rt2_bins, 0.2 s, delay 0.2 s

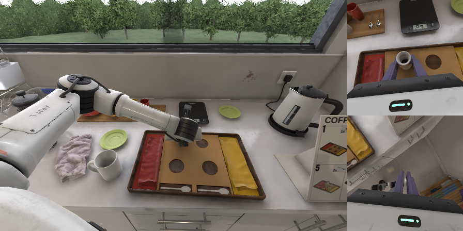R 326 -302 148, 14 -5 -99, -31 -95 0, 10. L 555 195 40, 54 27 -80, 44 -90 0, 43. Base. Head 26 39. Camera 147 37 527, 70 34 -63, 44 -90 0

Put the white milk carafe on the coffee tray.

0 128 128 128 128 128 128 235 128 128 126 128 128 128 180 128 128 128 128 128
